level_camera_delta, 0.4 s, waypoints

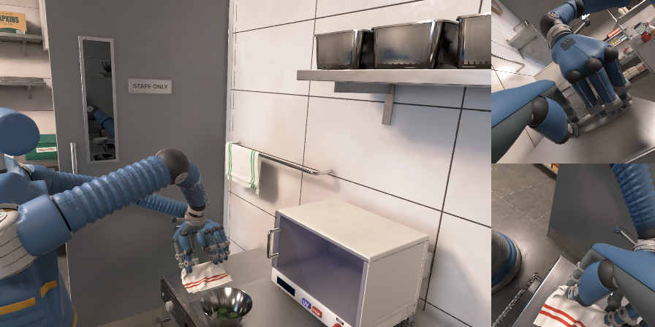R -220 800 1351, 20 93 -30, -54 35 76, 0, tips 27 64 198, 37 87 200, 7 82 200, -22 81 194. L -104 801 1426, 38 76 -53, -44 65 62, 0, tips 27 -64 198, 37 -87 201, 7 -83 199, -22 -81 194. Camera 859, 1 23 97, 100 -4 0

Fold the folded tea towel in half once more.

R480521527503499500500t503533487i499480492m501491495r500500500 L481521527513500509500t503470488i499521492m501507497r500499500
